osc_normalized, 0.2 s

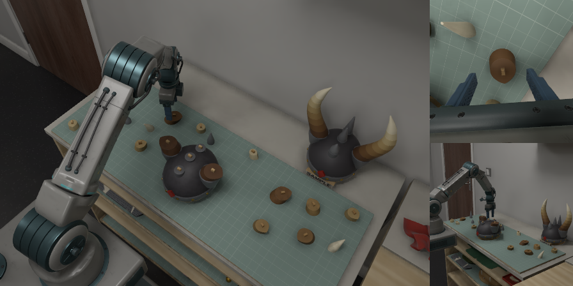R 632 187 78, 0 0 -100, 87 49 0, 78. Base. Camera 9 -441 1042, 49 34 -80, 59 -80 2

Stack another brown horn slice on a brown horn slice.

[0.012, 0.012, -0.045, -0.003, 0.003, 0.043, -0.42, 0.000, 0.000, 0.000]
